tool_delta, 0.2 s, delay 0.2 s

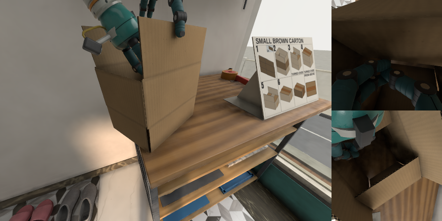R -18 -25 351, -11 97 23, -42 -25 87, 126, tips 0 -102 125, 12 103 129, -12 102 128. L -33 85 289, 47 87 10, -65 27 71, 0, tips 0 0 143, 12 -2 144, -12 -1 145. Base. Head -3 32. Camera 257, 0 53 85, 100 0 0

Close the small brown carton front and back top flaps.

R498504499499502490500t500501501i500499500m500500500 L500500501500500500500t500480486i500514492m500518490 B500500500
